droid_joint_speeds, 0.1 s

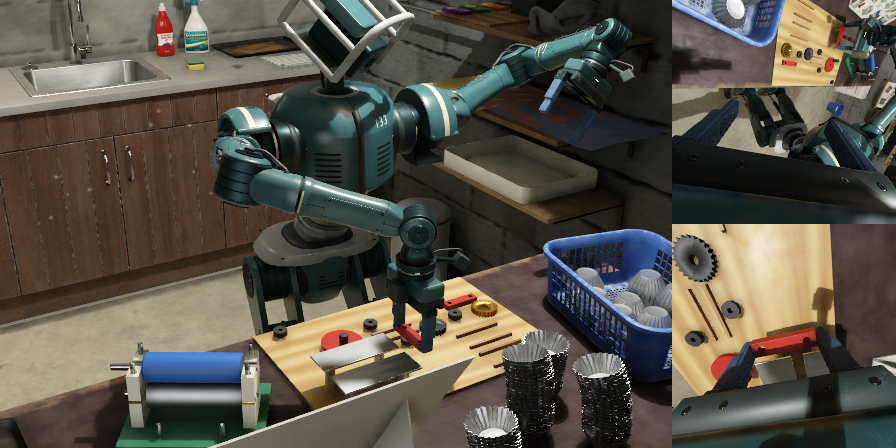R joints 103 20 -111 86 -76 75 -32, 497 -72 87, 0 0 -100, 100 6 0, 75. L joints 54 113 -29 100 148 -104 12, 264 420 346, 10 -61 -79, -2 -79 61, 110. Torso joints 381. Base. Camera 1522 -715 851, -82 39 -42, 43 90 0

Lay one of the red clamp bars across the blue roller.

[0.24, 0.38, 0.08, 0.19, 0.12, 0.23, -0.07, 0.40, 0.01, 0.01, 0.01, 0.02, 0.01, 0.00, 0.01, 0.00, -0.001, 0.000, 0.000, 0.00]
